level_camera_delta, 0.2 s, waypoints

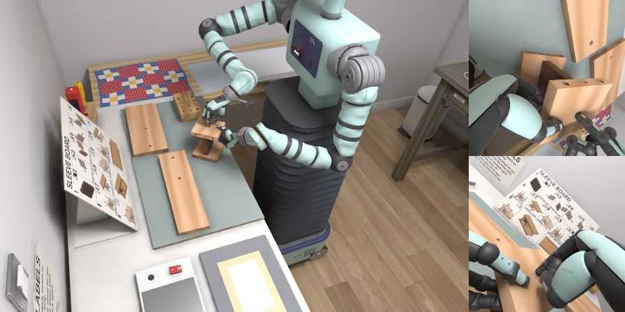R -49 855 1022, -26 94 -23, -86 -33 -40, 0, tips 17 37 67, 15 41 105, 5 36 62. L -15 874 1014, -68 -8 73, 13 -99 1, 12, tips 14 -27 104, 17 -51 105, 4 -51 105. Base. Camera 1867, 3 70 71, 100 -5 0

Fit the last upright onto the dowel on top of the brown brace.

R499507501500500500500t500500500i499502501m500500500 L500502501500500500489t502472486i500522490m500508497 B500500500
